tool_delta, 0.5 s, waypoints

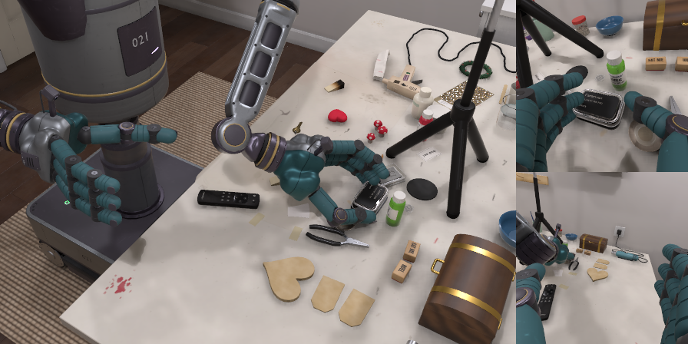R -228 660 726, 95 7 -29, -28 -15 -95, 202, tips 0 -119 232, 37 116 235, 0 116 235, -37 116 235. L 255 847 832, 90 43 -8, -21 25 -95, 71, tips 0 55 232, 37 -45 234, 0 -45 234, -37 -63 235. Camera 890, 0 68 73, 100 0 0

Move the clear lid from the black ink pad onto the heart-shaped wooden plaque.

R500500500500500500500 L517495489499500500485t500495499i500500500m500500500r500511499
